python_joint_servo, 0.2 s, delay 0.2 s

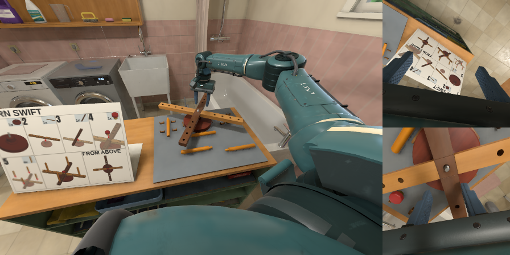R joints 98 43 -107 58 -79 83 -116, 583 -374 124, 0 -1 -100, 77 64 -1, 50. L joints -14 147 49 86 146 -107 38, 354 221 491, 0 0 -100, 0 100 0, 110. Torso joints 442. Base. Head -29 43. Camera 101 -40 495, 63 -36 -69, -49 -87 0
right.servo_j([1.707, 0.747, -1.868, 1.014, -1.381, 1.456, -2.022])
right.gripper.move(0.050)
left.servo_j([-0.237, 2.562, 0.849, 1.505, 2.556, -1.872, 0.669])
left.gripper.move(0.110)
torso.move(0.442)
base.move(0.000, 0.000, 0.000)
head.move(-0.511, 0.757)

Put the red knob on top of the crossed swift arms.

right.servo_j([1.766, 0.980, -1.884, 1.206, -1.420, 1.472, -1.820])
